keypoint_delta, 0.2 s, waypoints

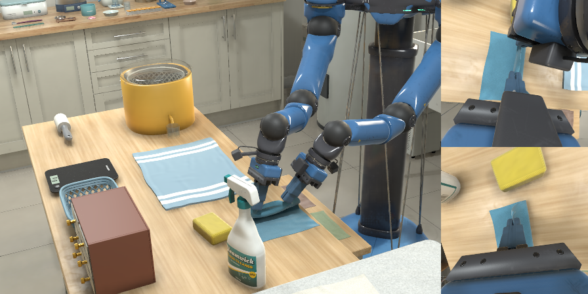R 58 841 1409, -26 94 -22, -39 11 91, 2. L 147 837 1437, -61 79 -11, -36 -15 92, 2. Camera 910, -2 42 91, 100 5 0

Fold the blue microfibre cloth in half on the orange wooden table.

R522520479484492489487492480 L520521467491492501488492509
